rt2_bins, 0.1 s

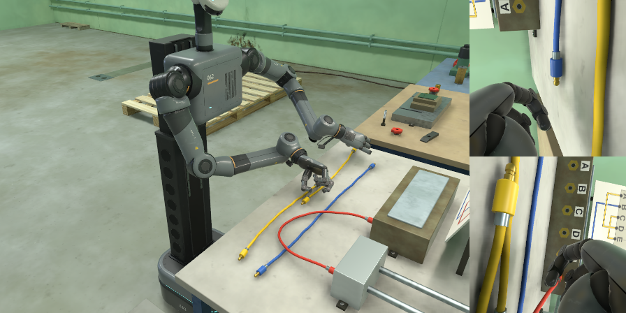R 542 11 49, 45 -69 -56, 87 49 9, 21, tips 18 20 108, 26 72 109, 6 44 75, -13 40 67. L 550 449 41, 24 78 -58, -97 25 -7, 20, tips 18 -21 108, 26 -71 109, 6 -44 75, -13 -40 67. Base. Camera 975 -1031 795, -54 70 -48, 80 60 -2

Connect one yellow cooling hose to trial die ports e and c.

0 129 127 129 128 128 129 221 128 123 130 129 133 131 128 128 130 128 128 130 129 129 129 128 128 127 221 128 134 130 129 123 131 128 127 130 128 128 130 128 128 128
